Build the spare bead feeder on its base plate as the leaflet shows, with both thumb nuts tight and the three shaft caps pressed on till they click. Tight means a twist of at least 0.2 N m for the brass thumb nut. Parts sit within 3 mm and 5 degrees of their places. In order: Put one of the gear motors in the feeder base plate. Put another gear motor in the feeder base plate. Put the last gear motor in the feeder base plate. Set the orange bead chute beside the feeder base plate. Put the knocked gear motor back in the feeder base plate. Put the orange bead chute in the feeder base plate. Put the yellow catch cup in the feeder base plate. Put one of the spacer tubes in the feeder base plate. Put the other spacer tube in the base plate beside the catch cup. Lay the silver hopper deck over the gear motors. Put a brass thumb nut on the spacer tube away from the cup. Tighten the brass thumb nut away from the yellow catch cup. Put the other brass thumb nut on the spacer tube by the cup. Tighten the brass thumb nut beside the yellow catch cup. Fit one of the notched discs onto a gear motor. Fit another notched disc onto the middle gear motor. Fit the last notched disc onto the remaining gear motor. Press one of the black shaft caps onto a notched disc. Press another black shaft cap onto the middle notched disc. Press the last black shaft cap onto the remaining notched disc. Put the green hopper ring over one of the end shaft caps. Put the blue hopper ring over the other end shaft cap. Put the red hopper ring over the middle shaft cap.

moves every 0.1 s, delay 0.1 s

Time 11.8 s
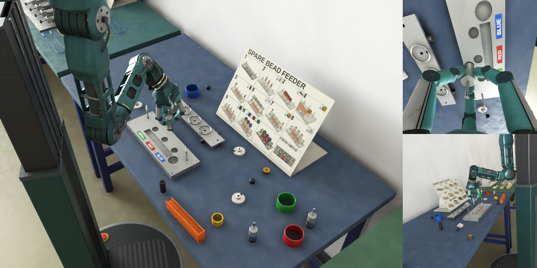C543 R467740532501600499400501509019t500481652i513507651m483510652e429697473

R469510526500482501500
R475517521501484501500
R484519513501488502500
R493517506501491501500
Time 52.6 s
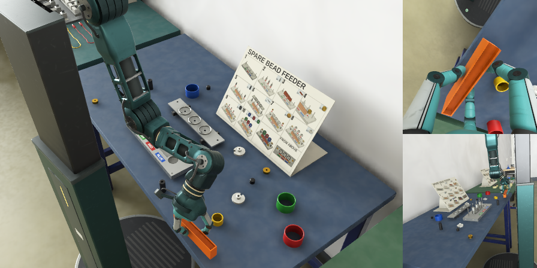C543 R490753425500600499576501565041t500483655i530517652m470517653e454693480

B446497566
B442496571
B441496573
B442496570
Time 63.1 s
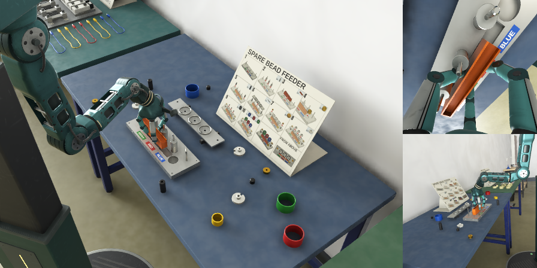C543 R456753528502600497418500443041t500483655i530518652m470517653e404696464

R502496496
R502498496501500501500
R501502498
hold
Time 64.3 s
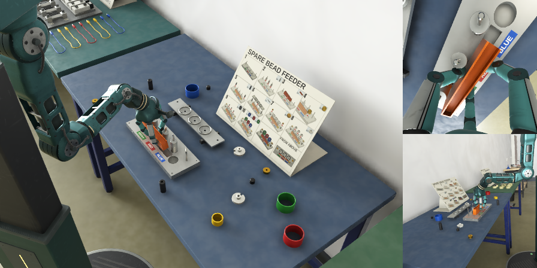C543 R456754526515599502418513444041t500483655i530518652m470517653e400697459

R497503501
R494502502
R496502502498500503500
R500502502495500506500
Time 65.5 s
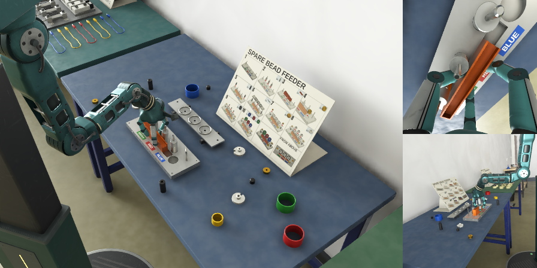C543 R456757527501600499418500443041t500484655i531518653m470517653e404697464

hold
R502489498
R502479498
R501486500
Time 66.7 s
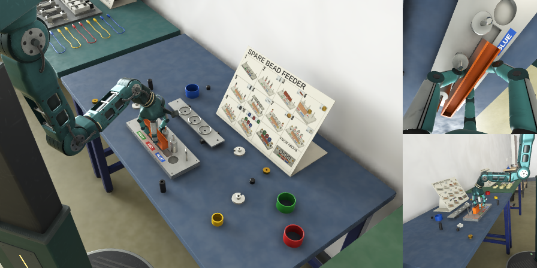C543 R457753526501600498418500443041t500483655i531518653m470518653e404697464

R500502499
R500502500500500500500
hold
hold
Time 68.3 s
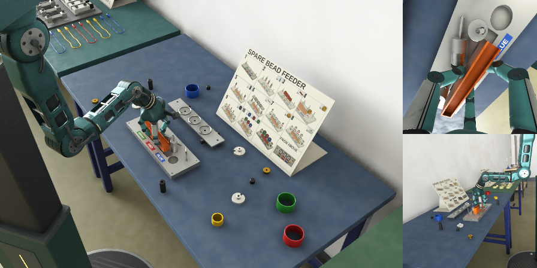C543 R458753524503600498418501443041t500484655i531518653m470518653e403697462

R500501495503501491500
R498503497503500491500
R498504499
R498504501500500498500
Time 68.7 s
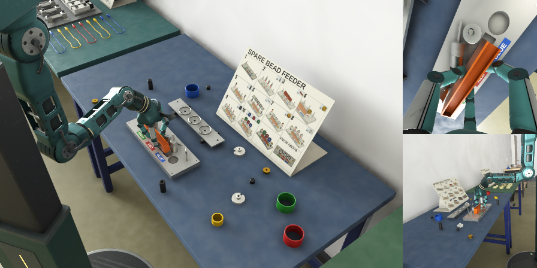C543 R458754523515599501418513444041t500484655i531518653m470518653e399697457

R496503501
R494502501
R497502502497500503500
R500502503495500506500
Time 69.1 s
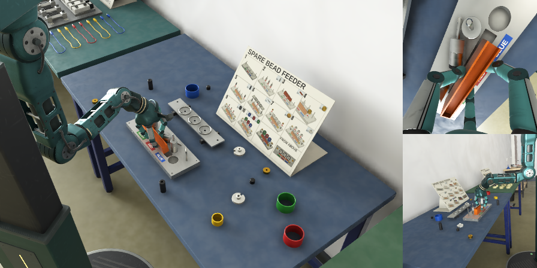C543 R456755523515599501418513444041t500483655i531518653m470517653e399697456

R503502503495500508500
R504503503495500508500
R504504502498500505500
R503505500501500502500
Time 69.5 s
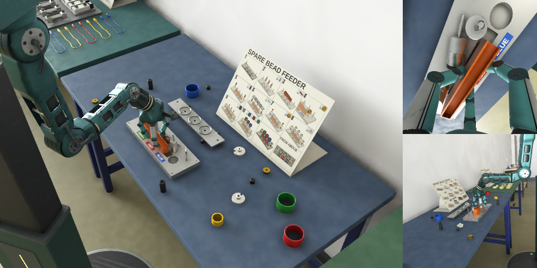C543 R457756525504600495418500443041t500484654i531518653m470517653e403697462

R502506498502500501500
R502507497501500501500
R502508497
hold
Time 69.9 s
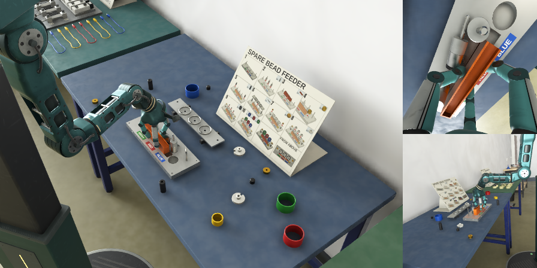C543 R458756525502600498418501443041t500484654i531518652m470517653e403697463

hold
R502494497
R502484497
hold
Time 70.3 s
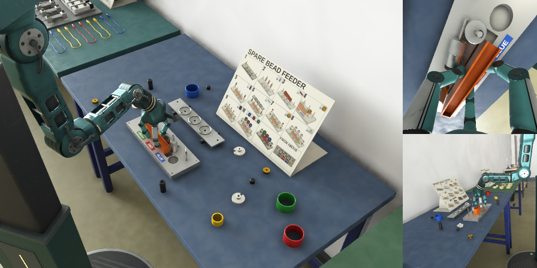C543 R458754524502600497418500443041t500484654i531518652m470518653e403697462

R500499500
R499503500
R499501500
hold
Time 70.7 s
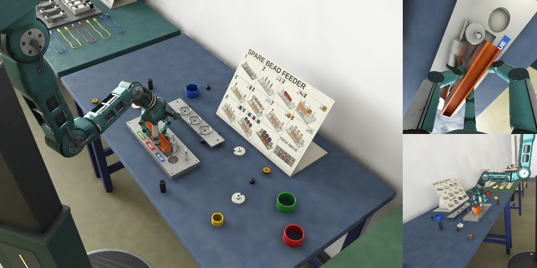C543 R458753524502600497418500443041t500484654i531518652m470518653e403697462

hold
R503499499501500501500
R504499498502500501500
R503500499
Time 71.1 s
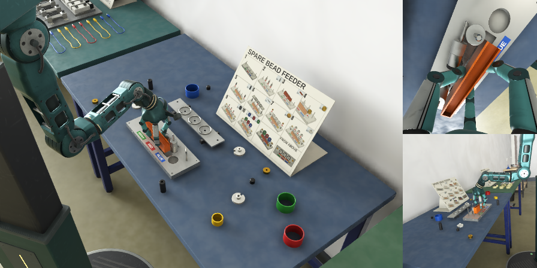C543 R459753523501600498418500443041t500484654i531518652m470518653e403697462

R501502499
hold
hold
hold
R500499498502500497500
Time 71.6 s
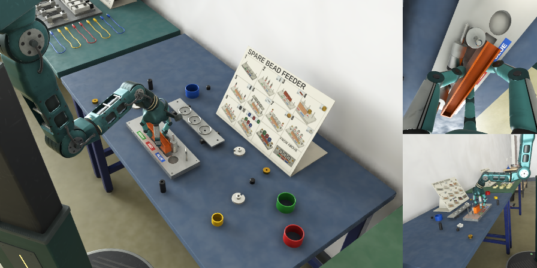C543 R459754523501600499418500443041t500484654i531518652m470518653e403697462

R500498496504501493500
R499499496504501491500
R498501497503500491500
R498503499
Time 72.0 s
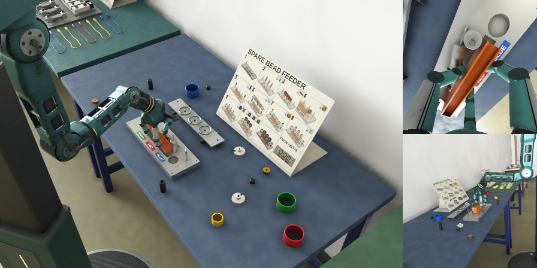C543 R460753522509600503417509444041t500484654i531518652m470518653e400697458

R499505500500500498500
R497504501
R494502502
R496500502498500503500
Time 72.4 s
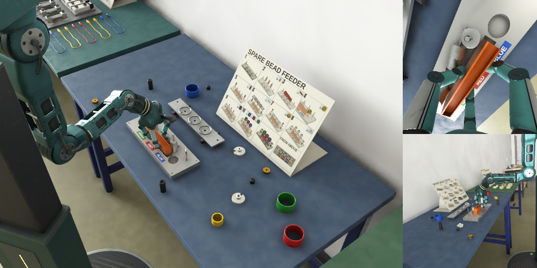C543 R459755522515599504418514444041t500484654i531518652m470518653e398697456

R500501502496500507500
R504501503495500508500
R505502503495500508500
R504503502498500506500
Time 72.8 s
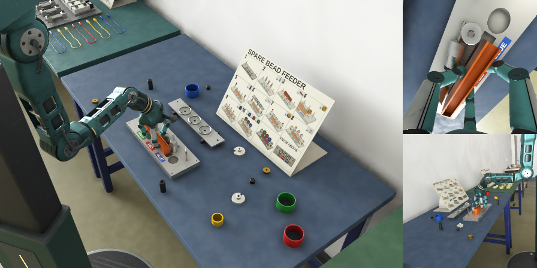C543 R458755523507600499417505444041t500484654i531518652m470518653e401697460

R502504500501500503500
R501505498502500501500
R501507497502500501500
hold
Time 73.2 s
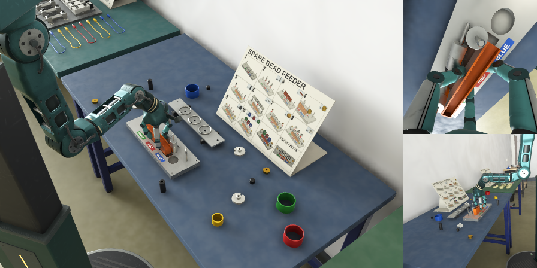C543 R459756523501600499417500444041t500484654i531518652m469518653e403697462

R501507498500500501500
hold
hold
R500500499t500514497i496498501m504498499
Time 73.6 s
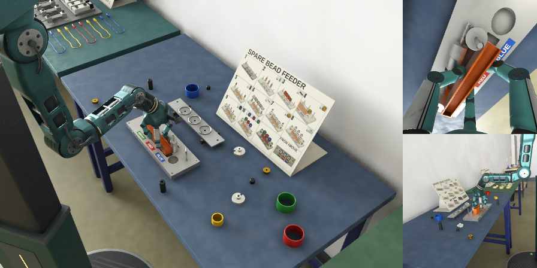C543 R459756523501600500417501444041t500484654i531518652m469518653e403697462

R499492499t500518495i495497501m505497497
R498482499i493496501m507496497
R495475499t500525489i491495499m509495496
R486483501t500530483i489494498m510494497
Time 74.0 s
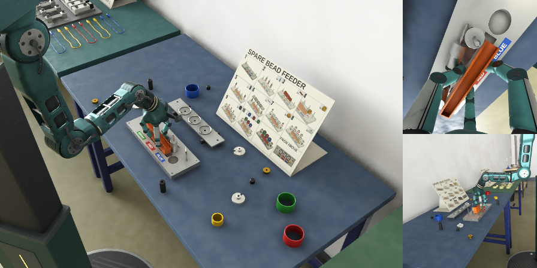C543 R459752523500600500417500444042t500483657i531518654m470518652e403697461

R475495505t500531482i487493495m511494497
R463502509
R455504512t500511494i498499497m502499500
R451505512t500518490i496498497m504498501
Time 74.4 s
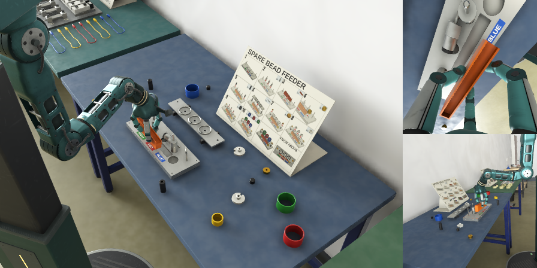C543 R449749525500600500417500444041t500483656i530517654m470517652e400697459

R452507511t500523487i495497496m505497500
R457511510t500529483i493496497m507496500
R463515508t500530482i491495497m509495498
R476517506t500530482i488493499m511493497
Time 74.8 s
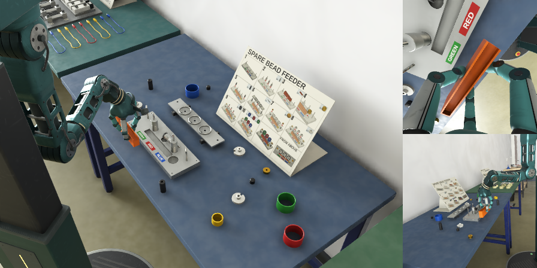C543 R429752530501600500417501444042t500483655i531518651m469518654e399697456

R487517504500499501500
R495510502
hold
hold
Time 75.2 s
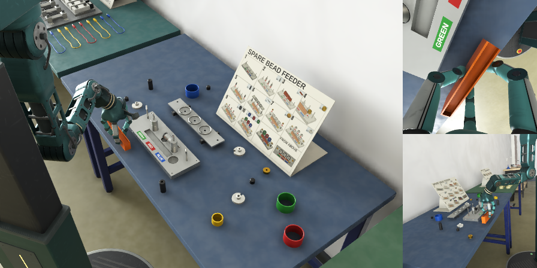C543 R421758532500600500418500443042t500484655i531518653m469518654e399697456

hold
hold
R500501500
R500503500
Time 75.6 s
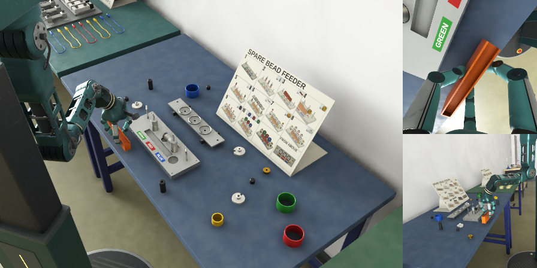C543 R421758531500600500418500443042t500484655i531518653m469518654e399697456

R500504500
R500504500
R500504500
R500504500
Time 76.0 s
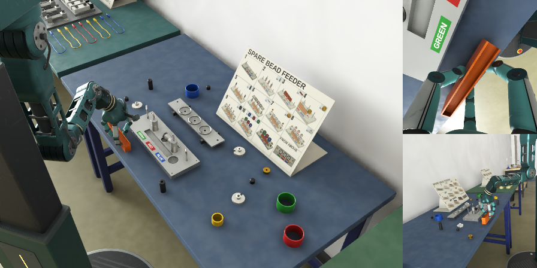C543 R421760531500600500418500443042t500484655i531518653m469518654e399697456

R500503500
hold
hold
Rt500504499i499499500m501499500
R501501500t500500501i499500500m501500500
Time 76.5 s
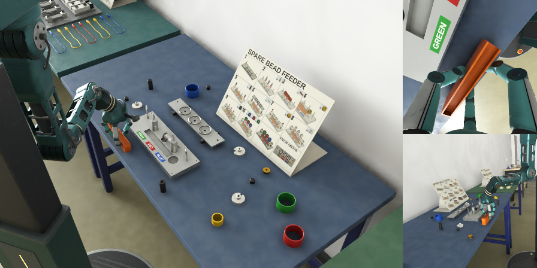C543 R421761532500600500418500443042t500483655i531518653m469518654e399697457

R501500500t500499500i501500500m499500500
Rt500500499i502501500m498501500
R500500500t500500499i503501500m497501500
Rt500499499i503502500m497502500
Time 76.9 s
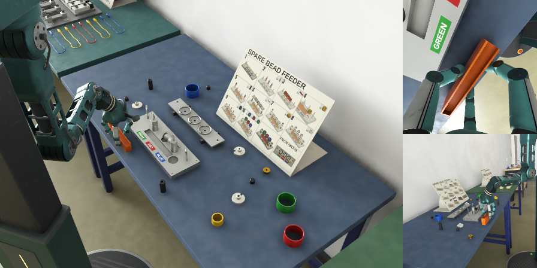C543 R422761532500600500418500443046t500480656i532518653m468518654e399697456

R500498500t500490498i507504500m493504499
R500495499t500479496i511506499m490506498
R500486499t500478497i513508499m488507498
R501475500501501501500t500484499i511506499m491505499
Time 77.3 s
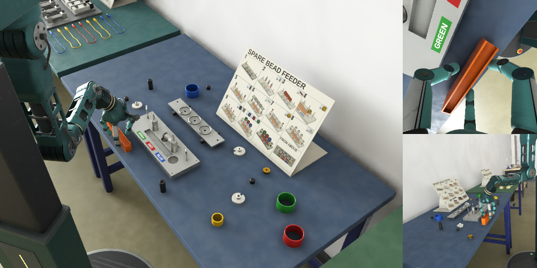C543 R422759531500600500418500443069t500465653i540523653m460523653e399697456

R504463500502503502500t500493500i505503500m496502500
R511457498504506504500i501500500m500500501
R527467495506508506500i497498500m502499500
R543483493507510508500i496498500m504498500
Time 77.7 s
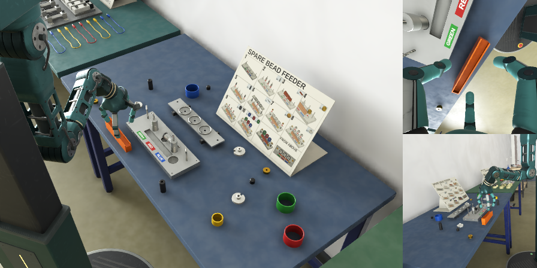C543 R425743531496600505414499448086t500454652i547527653m454526653e399697455

R551498492507511509500i496498500m504498500
R553506492508512510500i496498500m504497500
R552510492507512510500i496498500m504498500
R551510492507511509500i496498500
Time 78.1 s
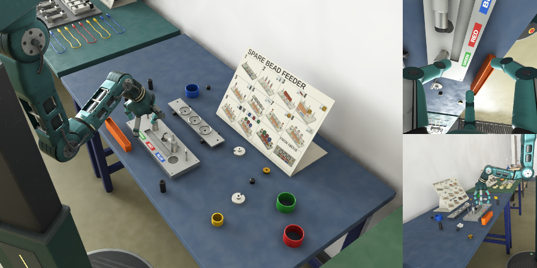C543 R446743528483597518408491463079t500454652i543525652m459524653e400697458

R547510492506510508500
R542509493505509508500
R532507495504507506500
R523505496503505504500
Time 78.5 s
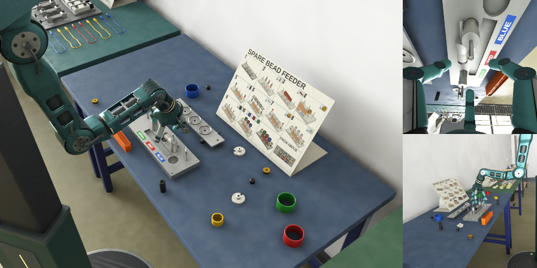C543 R466746525473592529405481475075t500454652i540523653m460523653e410696464

R512502498
R503500499500501500500
R499500500
hold
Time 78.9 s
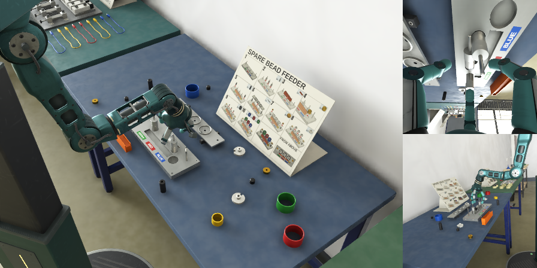C543 R470747524472590532405479477075t500454652i540523653m460523653e414695466

Rt500510500i493496500m507496500
Rm504498502
Rt500509500i493496500m509495498
Rt500507500i494496500m509495498
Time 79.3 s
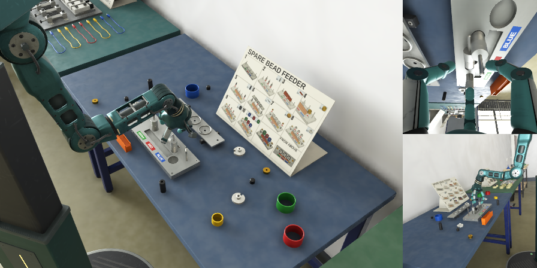C543 R470747524472591532405479477062t500463652i534520653m465520654e414695466

Ri494496500m509495498
Ri495497500m509495497
Rm509495497
Rm509495496
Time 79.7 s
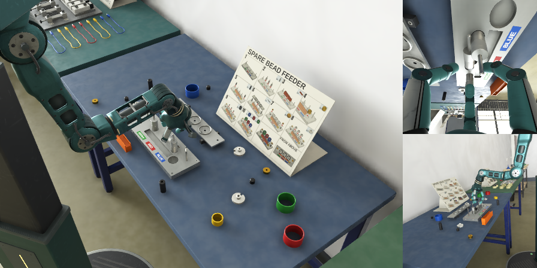C543 R470747524472591532405479477044t500469652i528516653m476514650e414695466

Rm509495496
Rm509495496
Rm508495495
Rm508495495
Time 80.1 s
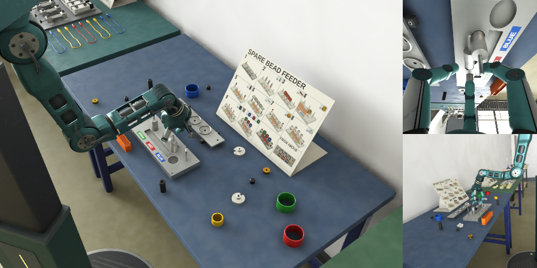C543 R470747524472591532405479477035t500469652i527516653m487508645e414695466

Rm507496496
R500501500m506496497
R500505501500501500500m506496497
R499509502m506497497
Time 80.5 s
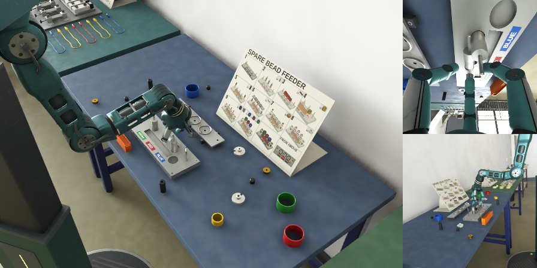C543 R470748524472591532405479478029t500469652i527516653m495503641e414695466

R499510502m506497497
R499510501m506497496
R500509500m506497496
R499507500m506497496
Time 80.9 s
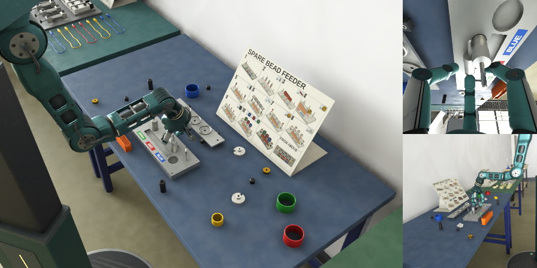C543 R470752525472591532405479478027t500469652i527516653m502499637e414695466

R500504500m505497497
Rm505497497
R500500500m505497496
hold
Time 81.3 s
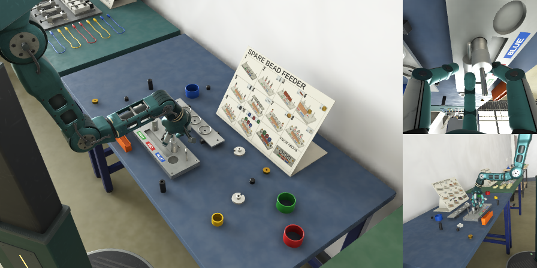C543 R469754525472591532405479478031t500469652i527516653m508495633e414695466

hold
R500504500
R499507501500501500500
R499507501
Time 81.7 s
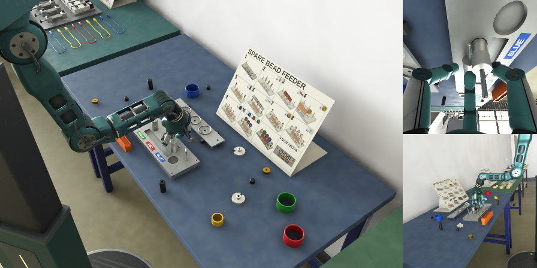C543 R469755525472591532405479478033t500469652i527516653m511494630e414695466

R500505500
R500503500
hold
hold
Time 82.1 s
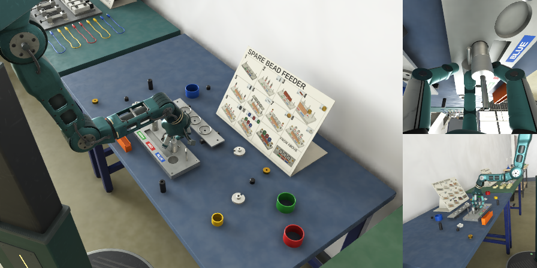C543 R469757525473591533405479479033t500469652i527516653m511494630e413695466

hold
Rt500504502i496498501
hold
Rt500504502i496498501
Rt500505502i496498501
Rt500506501i496498501
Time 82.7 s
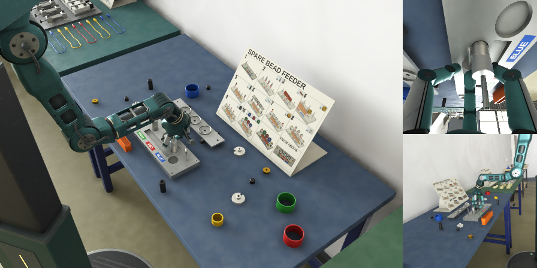C543 R469757525473591533405479479028t500473654i524514654m511494630e413695466

Rt500508500i496498501
Rt500511498i495497500
Rt500512497i495497500
Rt500512496
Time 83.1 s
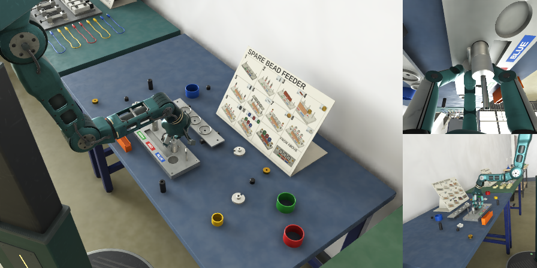C543 R469757525473591533405479479021t500480656i521512655m511494630e413695466

Ri493496498
Rt500507497i491495497
hold
hold
R500499502t500506498
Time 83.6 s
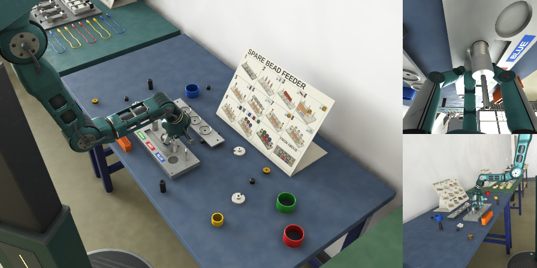C543 R469757525473591533405479479020t500484655i523513657m511494630e414695466

R500497503
R499493505
R499488506
R498482506
